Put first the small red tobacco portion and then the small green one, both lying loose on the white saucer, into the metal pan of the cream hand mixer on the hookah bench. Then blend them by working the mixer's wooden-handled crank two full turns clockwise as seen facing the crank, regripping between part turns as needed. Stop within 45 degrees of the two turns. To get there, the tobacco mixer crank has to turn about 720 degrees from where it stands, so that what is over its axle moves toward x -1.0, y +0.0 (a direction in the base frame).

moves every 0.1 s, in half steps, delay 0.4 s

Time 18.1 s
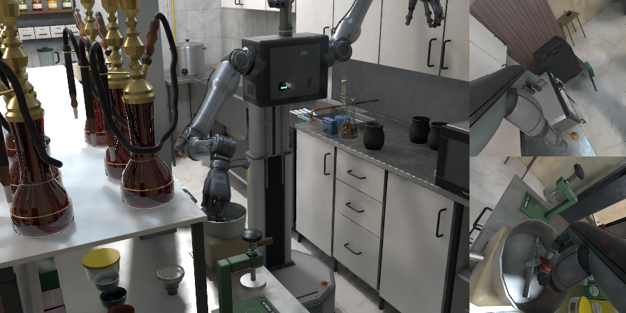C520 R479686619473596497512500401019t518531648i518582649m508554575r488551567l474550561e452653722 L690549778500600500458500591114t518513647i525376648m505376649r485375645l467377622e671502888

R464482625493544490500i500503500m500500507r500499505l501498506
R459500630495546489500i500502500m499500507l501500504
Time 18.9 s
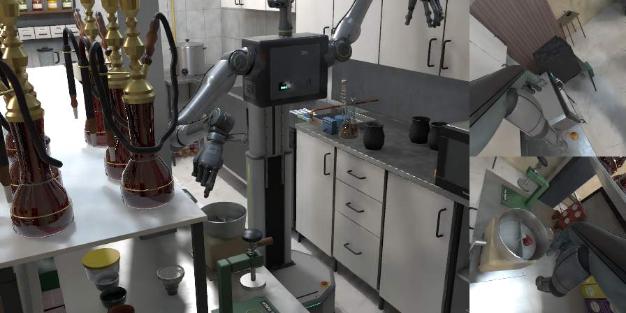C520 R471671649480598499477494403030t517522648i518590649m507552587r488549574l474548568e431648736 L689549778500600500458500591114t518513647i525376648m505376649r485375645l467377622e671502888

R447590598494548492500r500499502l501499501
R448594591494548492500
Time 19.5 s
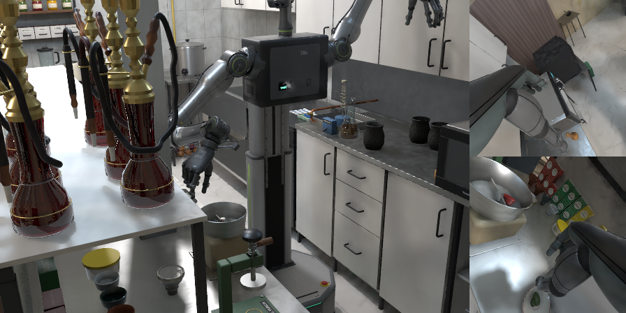C520 R460686673488599500443493418031t517522648i518590649m507552588r488549578l475547570e423653755 L689549778500600500458500591114t518513647i525376648m505376649r485375645l467377622e671501887

R479558538495532493500
R488536523497522497500
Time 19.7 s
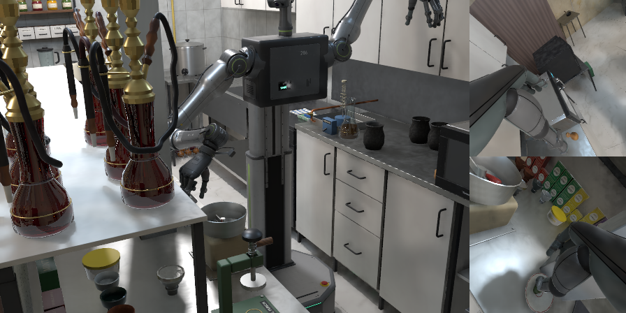C520 R455696682491600499430493429031t517522648i518590649m507552588r488548578l475546571e423659767 L689549778500600500458500591114t518513647i525376648m505376649r485375645l467377622e671501887

hold
R498504505500504500500
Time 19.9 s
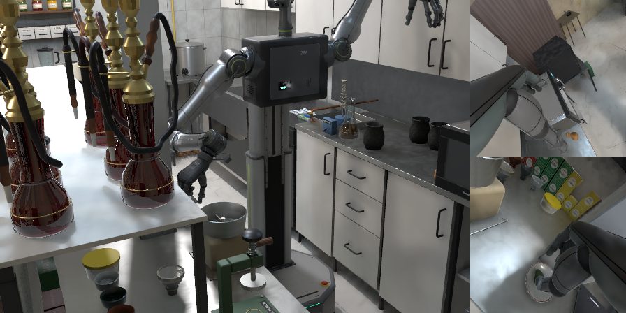C520 R453702686493600499423494437031t517522648i518590649m507552588r488548578l475546571e424660770 L689549778500600500458500591114t518513647i525376648m505376649r485375645l467377622e671501887

hold
hold
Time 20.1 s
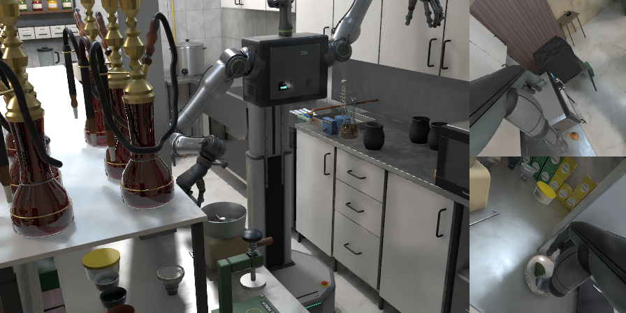C520 R451708689495600497416495446031t517522648i518590649m507552588r488548578l475546571e426664775 L689549778500600500458500591114t518513647i525376648m505376649r485375645l467377622e671501887

hold
R490510502500508500500
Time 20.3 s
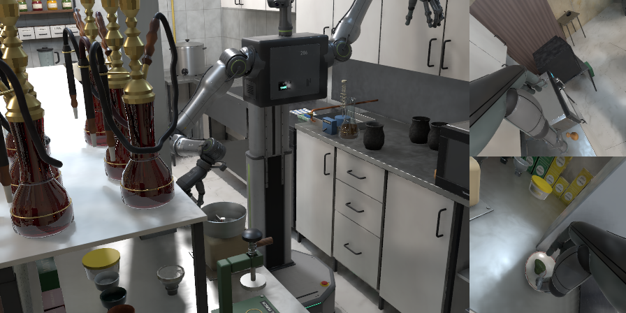C520 R450709690495600497414495449031t517522648i518590649m507552588r488548578l475546571e427664776 L690549778500600500458500591114t518513647i525376648m505376649r485375645l467377622e671501887

R483520501500514500500t501504500i501496500m500500499r500500499l500500499
R480530500498516501500t500500501i500499500m500500501r500500501l500500501
R483532501498516501500t500502500i500498500m501500500r500500501l500501500
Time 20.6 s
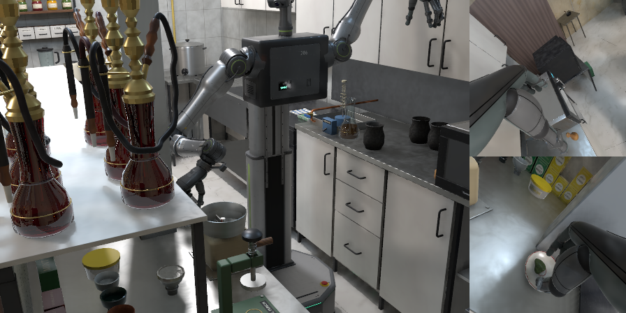C520 R450709690495600497414495449031t517522648i518590649m507552588r488548578l475546571e426664776 L690549778500600500458500591114t518513647i525376648m505376649r485375645l467377622e671501887

R487534501t500499500m500500501r500500501l500500501
R495532502t500502500
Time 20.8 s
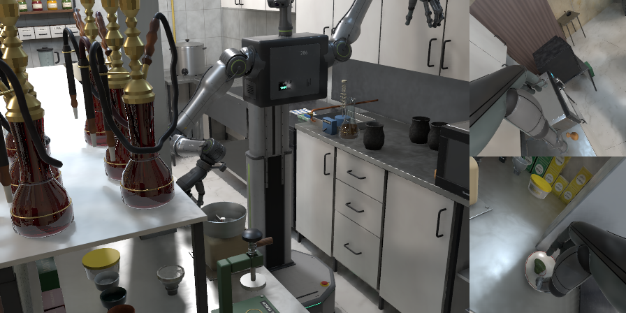C520 R450710690495600497413495451031t517522648i518590649m507552588r488548578l475546571e427665776 L690549778500600500458500591114t518513647i525376648m505376649r485375645l467377622e671501887

R496526502t500503500i500497500
R499520503m500500499r500500499l500500499
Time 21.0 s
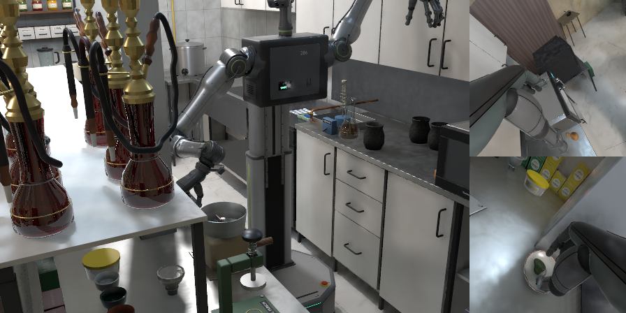C520 R448712690495600498411495454028t518524648i518588649m507552588r488548578l475546571e427665776 L690549778500600500458500591114t518513647i525376648m505376649r485375645l467377622e671501887

R499514503t500501500i500500501m500500499
R501510502t500502500i500498500m500501500
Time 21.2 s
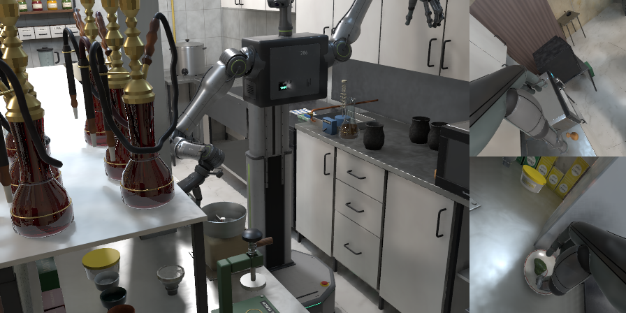C520 R447715690495600497410494458028t518524648i518588649m508552588r488548579l475547571e429666776 L689549778500600500458500591114t518513647i525376648m505376649r485375645l467377622e671501887

R501508502t500503500i500495500m500500501l501500500
Rr500500501
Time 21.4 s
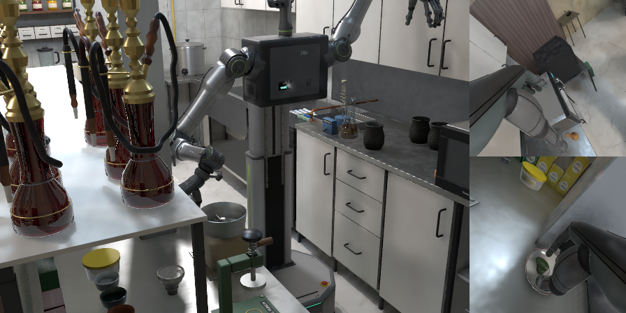C520 R447718690495600497409494458026t518526648i518587649m507552589r488548579l474546571e430668777 L690549778500600500458500591114t518513647i525376648m505376649r485375645l467377622e671501887

Rt500502501i500495500
Rt500498501i499500500
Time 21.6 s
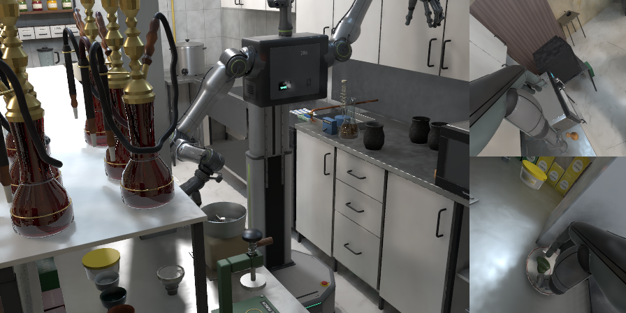C520 R447719690495600497409494458023t518528648i518587649m507552588r488548578l474546571e431669778 L690549778500600500458500591114t518513647i525376648m505376649r485375645l467377622e671501887

Rt500501500i500496499m500500499r500500499
Rt500505498i501493498m500500496r500500497l500500497
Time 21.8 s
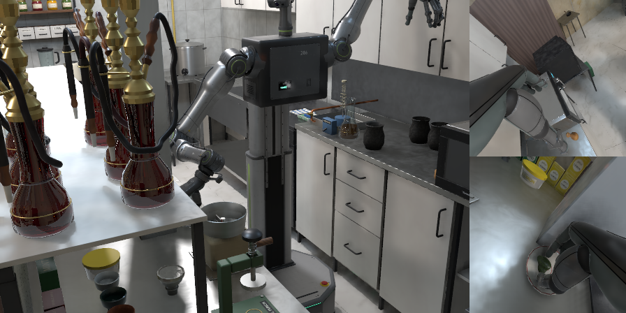C520 R447720690495600497409494458019t518531647i518584649m507552588r488548578l475546571e431669778 L690549778500600500458500591114t518513647i525376648m505376649r485375645l467377622e671501887

Rt500508498i501489498r500500496
Rt501506499i501493499m500500496l501500497
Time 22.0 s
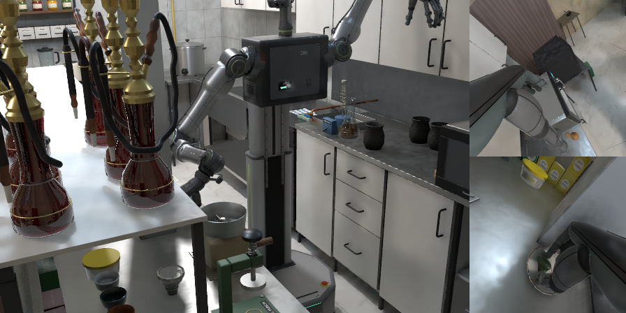C520 R447720690495600497409494458017t518532648i518582649m507552589r488548579l475546571e431669778 L690549778500600500458500591114t518513647i525376648m505376649r485375645l467377622e671501887

R503486501501494502500t500503500i500497500m500500496r500500496l501501497
R507462501503480501500m500500496
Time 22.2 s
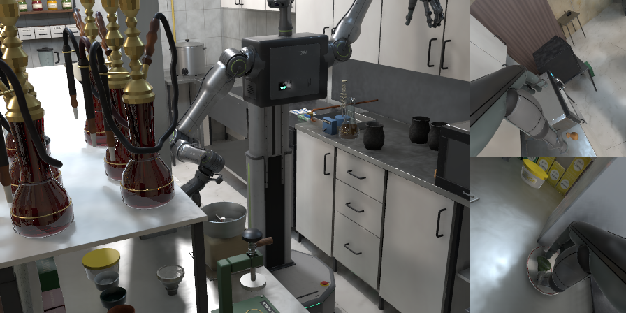C520 R447720690495600497409494458017t518532648i518582649m508552589r488548579l475546571e431669778 L690549778500600500458500591114t518513647i525376648m505376649r485375645l467377622e671501887

R514440498503468501500m500500496r500500497l500500497
R523426492503460501500t500506499i500495499m500500497r500501497l500501498
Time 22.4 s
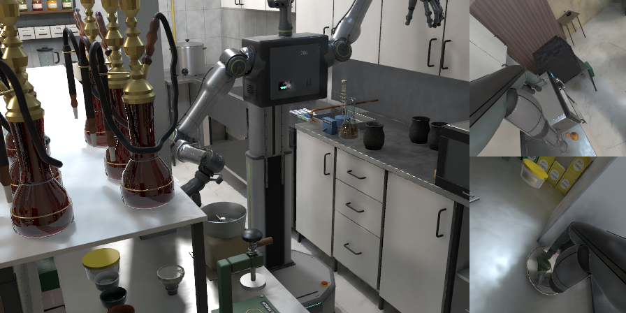C520 R447720690495600497409494458016t518532647i518580649m508552586r489548576l475547569e431669778 L690549778500600500458500591114t518513647i525376648m505376649r485375645l467377622e671501887

R531418482503458501500
R545410467502458499500t501505499m500501499l500501499
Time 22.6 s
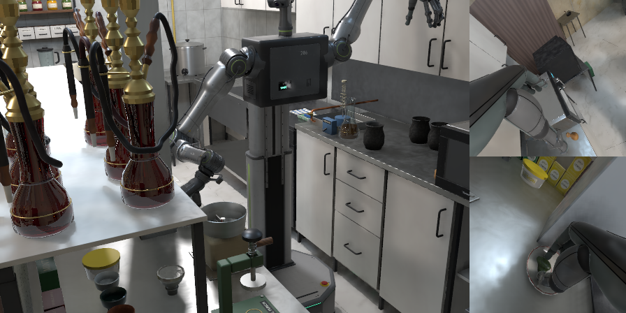C520 R447720690495600497410494458016t518532648i518580649m508552583r489548575l475547567e431669778 L690549778500600500458500591114t518513647i525376648m505376649r485375645l467377622e671501887

R555406452504460498500t501506499i501493499m500501499r499502499
R561402440504460498500i501494499l500500499
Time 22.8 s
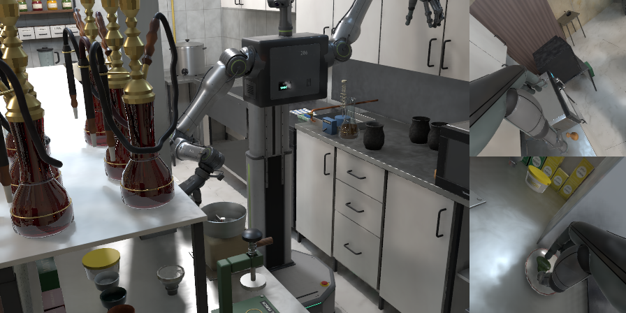C520 R448716690494600498413494450016t518532648i518580649m508552581r489548572l475547565e428667778 L690549778500600500458500591114t518513647i525376648m505376649r485375645l467377622e671501887

R564400432504460500500t501505499i501495499m500500499
R563400430503460501500
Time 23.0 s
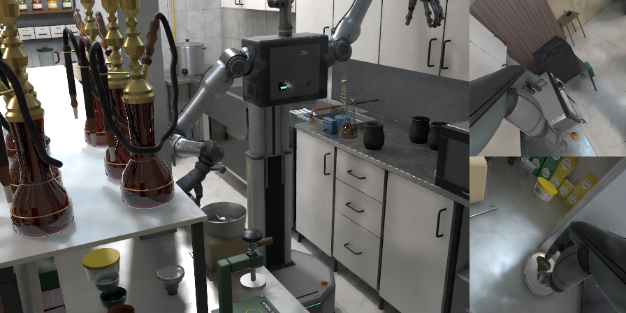C520 R450709689494600498420494440015t518533648i518580649m508552579r489548571l475548564e425663776 L689549778500600500458500591114t518513647i525376648m505376649r485375645l467377622e671501887

R566404427502460499500
R566406423502460499500i500494499
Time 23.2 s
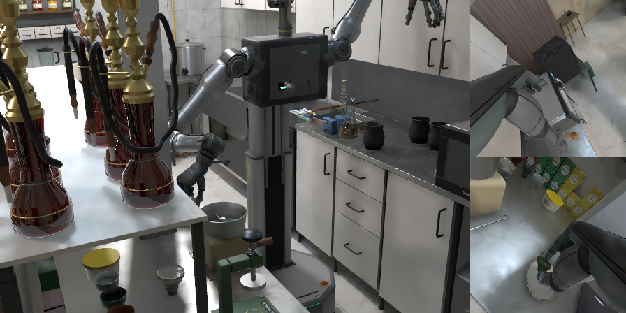C520 R456700683495600498430495429016t518533648i518580649m508553578r488549570l475548564e422658767 L689549778500600500458500591114t518513647i525376648m505376649r485375645l467377622e671501887

R569414413502460499500
R567424405502458499500t500505499i500495499
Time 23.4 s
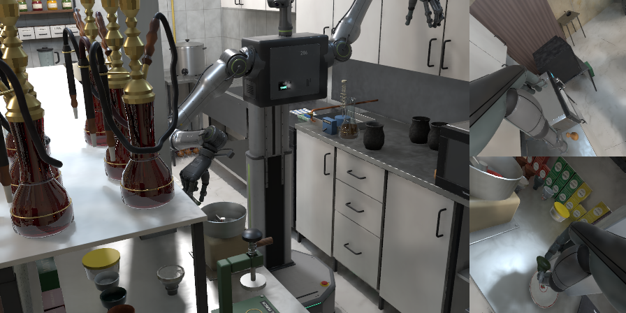C520 R460694679495600499436496423016t518533648i518580649m508553578r488550570l474548563e422656763 L690549778500600500458500591114t518513647i525376648m505376649r485375645l467377622e671501887

R568438398502456499500i501495499
R570454390502456499500t500506499i501494499r500500499
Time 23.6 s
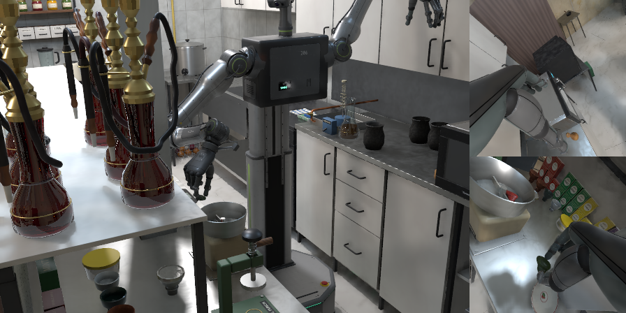C520 R465686673495600499445496416016t519533648i518580649m508553578r488550570l474548563e423653755 L690549778500600500458500591114t518513647i525376648m505376649r485375645l467377622e671501887

R568470382502454499500t500507498i501492498m500501499l500501499
R563486376502454499500t500509498i501491498m500501498r500501498
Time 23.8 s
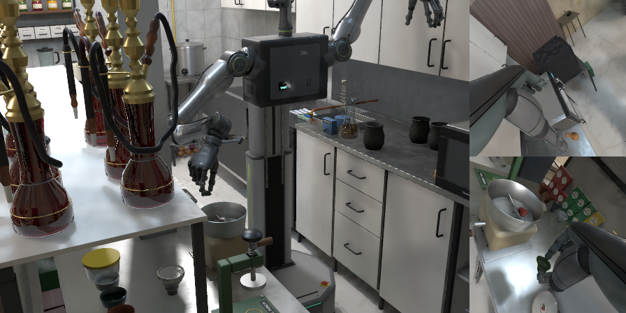C520 R470679666495600499455497411016t519533648i518580649m508552578r488550570l474548563e425650747 L689549778500600500458500591114t518513647i525376648m505376649r485375645l467377622e671501887

R557500376500456500500t500510498i501490498r500501498l500501498
R552512381500456500500t501511497i502489497m500500498r500501498
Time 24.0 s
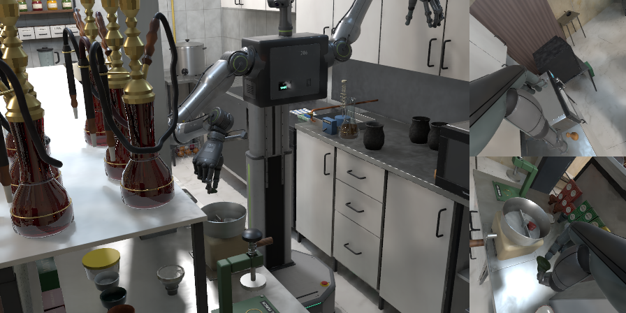C520 R477672655495600500470498405016t518533648i518580649m508552578r488550570l474548563e431647735 L690549778500600500458500591114t518513647i525376648m505376649r485375645l467377622e671501887

R544536402500464500500
R530568434497478499500t501512497i502488497
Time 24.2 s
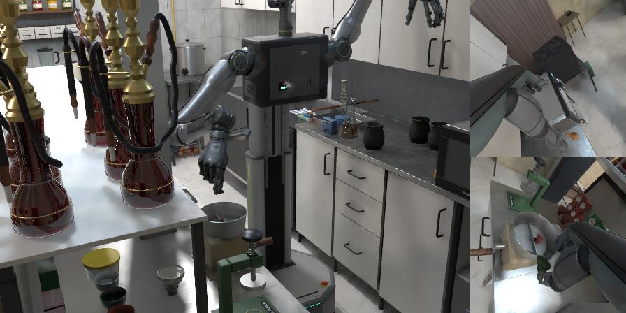C520 R483670645495600501482500402015t518533648i518579649m508553577r488550569l474549562e438647728 L689549778500600500458500591114t518513647i525376648m505376649r485375645l467377622e671501888

R516586467
R505586491
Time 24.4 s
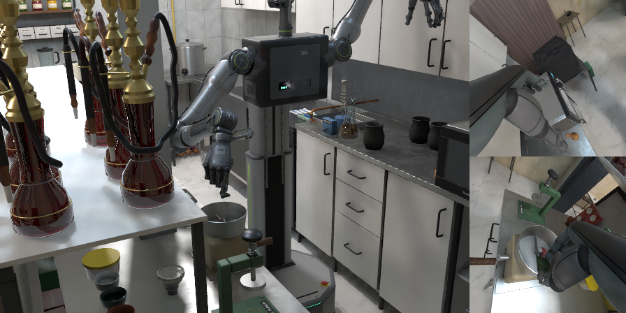C520 R488670634495600501495501400015t518533648i518579649m508553576r488551568l474549561e445647722 L690549778500600500458500591114t518513647i525376648m505376649r485375645l467377622e671502888

R501572502
R499558507
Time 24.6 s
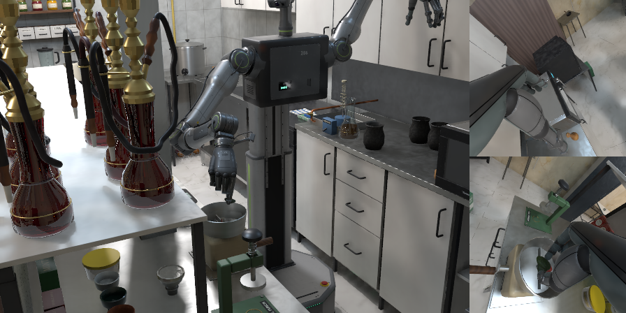C520 R491673626495600502506502400015t518533648i518579649m508553575r488551567l474550561e450648719 L690549778500600500458500591114t518513647i525376648m505376649r485375645l467377622e671502888

R500540504t500509498i501492498
Rt500505499i500495499m500500501
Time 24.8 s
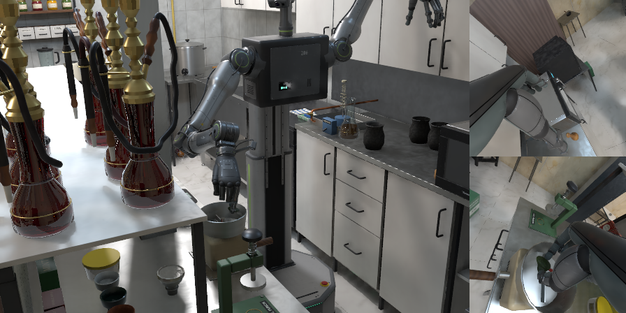C520 R493679623495600501508501400015t518533648i518579649m508553575r488551567l474550561e452650720 L690549778500600500458500591114t518513647i525376648m505376649r485375645l467377622e671502888

Rm500500502r500500501l501500501
Rm500500503r500499502l501499502
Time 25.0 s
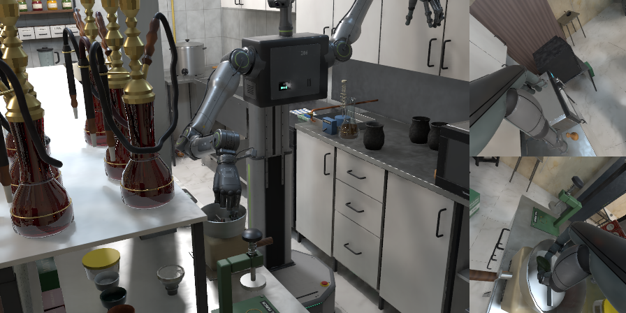C520 R493686623495600500508501400015t518533648i518579649m508553575r488551567l474550561e454655722 L689549778500600500458500591114t518513647i525376648m505376649r485375645l467377622e672502888

Ri501494499
hold
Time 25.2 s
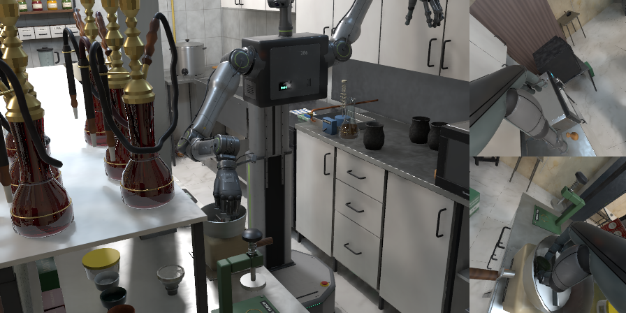C520 R493689623495600500508500400015t518533648i518579649m508553575r488551567l474550561e454655723 L689549778500600500458500591114t518513647i525376648m505376649r485375645l467377622e671502888

Rt501504499i501496499m500500501
R499496503t500501500i500498500m500500499
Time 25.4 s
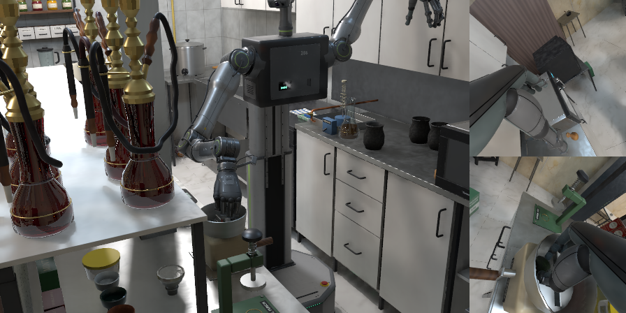C520 R493690623495600500508500400015t518533648i518579649m508553576r488551568l474550561e455656723 L690549778500600500458500591114t518513647i525376648m505376649r485375645l467377622e671502888

R499494503t500499500i499500500
R499492503i500501500m500500499
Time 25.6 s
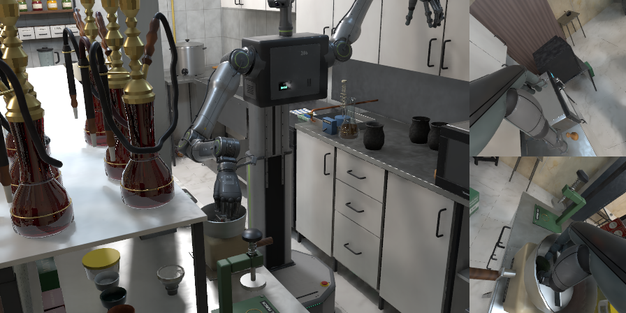C520 R493690623495600500508500400015t518533648i518579649m508553577r488550569l474549563e454656723 L690549778500600500458500591114t518513647i525376648m505376649r485375645l467377622e671502888

R499488503t500499500
R499468503t500499500i500501500
R499444503t500497500i500503500
R504414505t500495500i500504500m500500502r500499502l500499502
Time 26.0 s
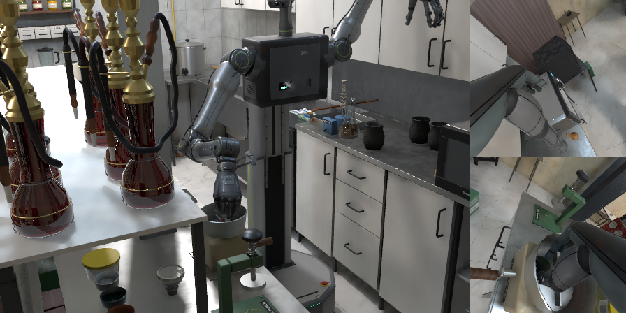C520 R493690623495600500508500400017t518532648i517580649m508553577r488550569l474549563e454656723 L690549778500600500458500591114t518513647i525376648m505376649r485375645l467377622e671502888

R516400512501498502500m500499507r500497504l500499505
R546418530499490507500i500502500m499498509r500497504l500499504
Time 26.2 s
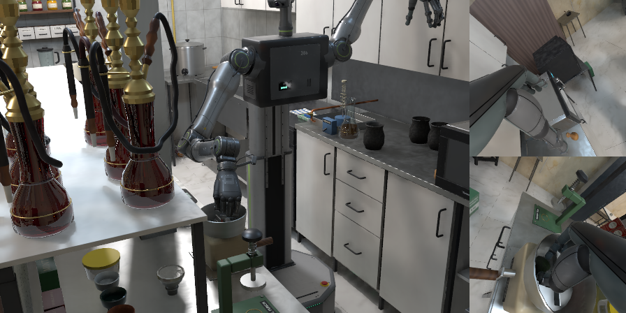C520 R493690623495600500508500400018t518531648i518581649m508553577r488550569l474549563e454656723 L690549778500600500458500591114t518513647i525376648m505376649r485375645l467377622e671502888

R578452548498480514500m499499508r500498504l500500504
R602490562497474519500m500499504
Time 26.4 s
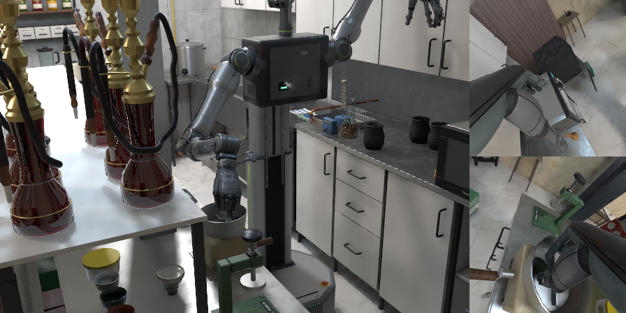C520 R492686623495600499508500400019t518531648i518582649m508553577r488550569l474549563e453654722 L689549778500600500458500591114t518513647i525376648m505376649r485375645l467377622e671502888

R611514567496472521500m500500503r500500503
R604546563497472523500m500501502l501500502
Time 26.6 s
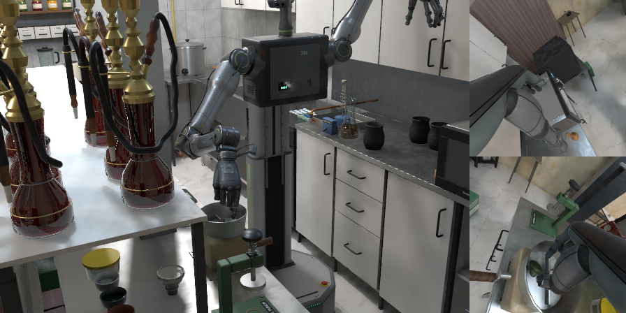C520 R494676624495600499509500400024t518527648i518585649m508552581r488548572l474547566e452650719 L689549778500600500458500591114t518513647i525376648m505376649r485375645l467377622e671502888

R593574557495474524500r500500502
R571600543495478524500r500501502
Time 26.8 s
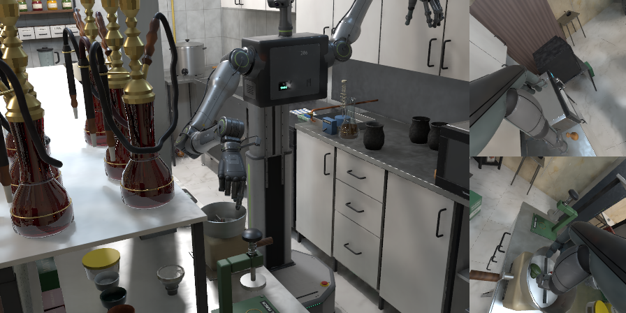C520 R498673626492600498513499401024t518526648i518586649m507551585r488547574l474547567e454651719 L689549778500600500458500591114t518513647i525376648m505376649r485375645l467377622e671502888

R551614530493482523500l500499501
R533624520492484521500
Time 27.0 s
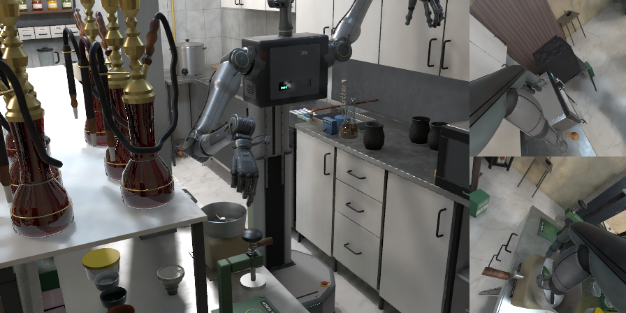C520 R509675633485599495523499403024t518526648i518586649m508551587r488547576l474548569e466661722 L690549778500600500458500591114t518513647i525376648m505376649r485375645l467377622e671501888

R524628515491486519500r500501501
R514624511492488517500
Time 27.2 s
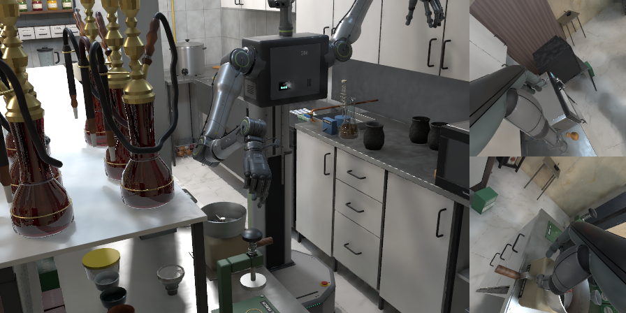C520 R517681637478597493530500405025t518526648i518586649m507552588r488547577l475547570e475668727 L690549778500600500458500591114t518513647i525376648m505376649r485375645l467377622e671502888

R502614505493490514500
R491596500495492509500
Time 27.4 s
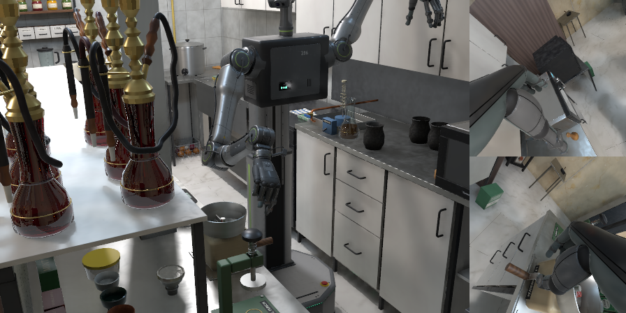C520 R520688639474596491534500406025t518526648i518586649m507552588r488547578l475547570e479671730 L690549778500600500458500591114t518513647i525376648m505376649r485375645l467377622e671502888

R482578495t500501500i500498500
R480558494t500505500i500494500
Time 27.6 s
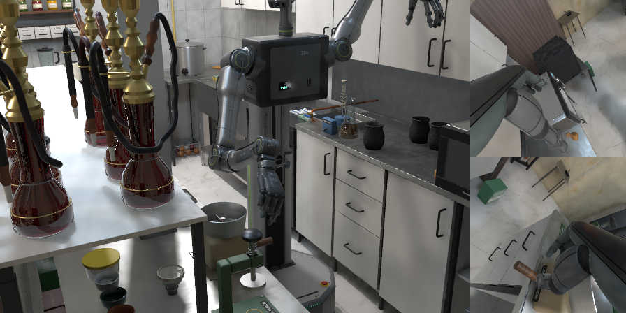C520 R522699640469594488537500407025t518526648i518586649m507552588r488548578l474547571e484676736 L690549778500600500458500591114t518513647i525376648m505376649r485375645l467377622e671502888

R482542495
R483532497t500504500i500494500
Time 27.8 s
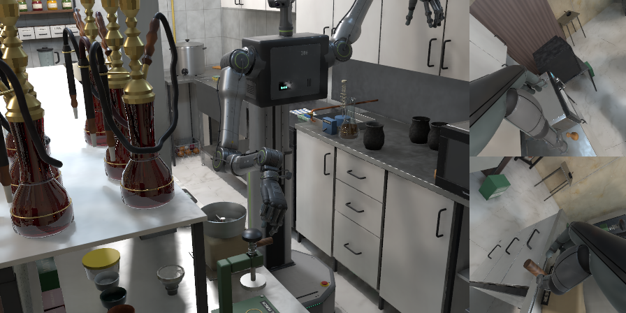C520 R523711640464592485541501409025t518526648i518586649m507552588r488548579l474546571e488681743 L690549778500600500458500591114t518513647i525376648m505376649r485375645l467377622e671502888

R487528499t500504500i500494500
R489518500i500494500
